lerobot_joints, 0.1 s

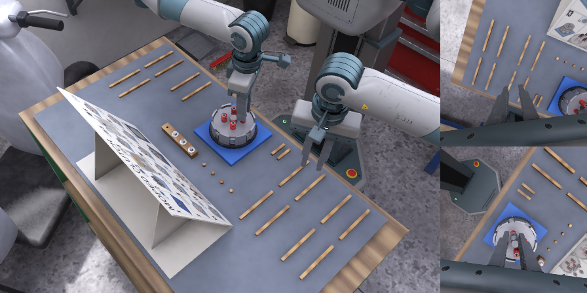R joints 82 11 -86 112 -96 96 163, 469 46 112, 0 0 -100, 89 46 0, 23. L joints 82 57 -76 126 90 -98 98, 488 288 160, 0 0 -100, 50 -87 0, 24. Torso joints 736. Camera 976 531 909, -39 -45 -81, -75 66 -1
{"right_j1.pos": 82.0, "right_j2.pos": 11.2, "right_j3.pos": -85.9, "right_j4.pos": 112.1, "right_j5.pos": -96.4, "right_j6.pos": 95.5, "right_j7.pos": 162.6, "right_grip.pos": 18, "left_j1.pos": 81.8, "left_j2.pos": 57.2, "left_j3.pos": -76.1, "left_j4.pos": 125.6, "left_j5.pos": 90.2, "left_j6.pos": -98.3, "left_j7.pos": 97.9, "left_grip.pos": 18, "t1.pos": 736.4}

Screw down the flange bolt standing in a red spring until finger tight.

{"right_j1.pos": 82.9, "right_j2.pos": 11.2, "right_j3.pos": -86.9, "right_j4.pos": 112.1, "right_j5.pos": -96.0, "right_j6.pos": 94.5, "right_j7.pos": 133.3, "right_grip.pos": 18, "left_j1.pos": 81.8, "left_j2.pos": 57.2, "left_j3.pos": -76.1, "left_j4.pos": 125.6, "left_j5.pos": 90.2, "left_j6.pos": -98.3, "left_j7.pos": 97.9, "left_grip.pos": 18, "t1.pos": 736.4}
